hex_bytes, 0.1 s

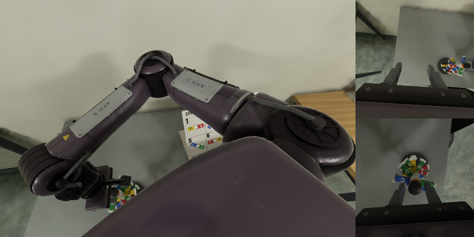R -221 551 64, 1 100 -1, 17 -1 -98, 45. L -499 348 -8, -7 89 45, 99 0 14, 60. Base. Head -38 56. Camera 787, 0 83 56, 100 0 0

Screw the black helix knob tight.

800800800806808524983800800800800800800755800800800800800
